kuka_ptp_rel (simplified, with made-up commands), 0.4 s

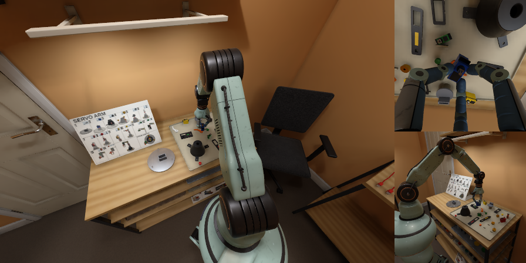R joints 38 39 93 4 45 -82, 418 -335 921, -2 0 -100, 74 67 -2, 24, tips 0 -21 147, 16 11 145, -16 11 146. Torso joints 302. Base. Head -48 48. Camera 23 151 1553, 45 -50 -74, -74 -67 0

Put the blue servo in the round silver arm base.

PTP_REL {A1 -7.69, A2 -2.79, A3 5.74, A4 -0.63, A5 -3.00, A6 23.55}
GRIP(8.6)
SET_index({index_x 1.1, index_y 0.0, index_z 0.1})
SET_middle({middle_x -0.1, middle_y -1.0, middle_z -0.9})
